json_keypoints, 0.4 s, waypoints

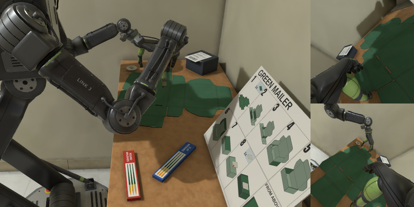R 443 -46 958, 0 0 -100, 15 99 0, 96, tips 15 -12 123, 21 106 124, 4 106 125, -13 107 122, -28 104 102. L 483 321 844, 12 -4 -99, -92 37 -12, 72, tips 15 -4 125, 21 -91 126, 4 -91 125, -12 -91 122, -28 -92 108. Base. Camera 188 -946 1422, 21 83 -52, 97 -24 2
{"right": {"points": [443.9, -46.6, 1077.8, 434.8, -103.8, 957.7, 452.1, 10.9, 957.8], "thumb": [15.0, -12.0, 123.1], "index": [21.1, 105.7, 124.2], "middle": [4.0, 106.2, 125.3], "ring": [-12.5, 106.7, 121.6], "little": [-28.2, 104.4, 102.2]}, "left": {"points": [468.6, 326.7, 962.6, 440.1, 338.4, 837.9, 525.0, 304.5, 849.3], "thumb": [15.1, -3.5, 124.8], "index": [21.0, -90.6, 125.6], "middle": [4.1, -90.6, 125.3], "ring": [-12.5, -91.1, 121.6], "little": [-28.1, -92.5, 108.1]}, "base": [0.0, 0.0, 0.000]}

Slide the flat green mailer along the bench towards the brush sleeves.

{"right": {"points": [443.7, -46.6, 1077.9, 434.6, -103.7, 957.8, 451.8, 11.0, 958.0], "index": [21.1, 105.6, 124.3]}, "left": {"points": [467.7, 325.0, 964.3, 439.1, 336.6, 839.5, 524.1, 302.7, 850.9], "thumb": [15.2, -2.6, 124.9], "index": [21.0, -90.9, 125.6], "middle": [4.1, -90.3, 125.3], "ring": [-12.5, -91.0, 121.6], "little": [-28.0, -93.1, 107.8]}}
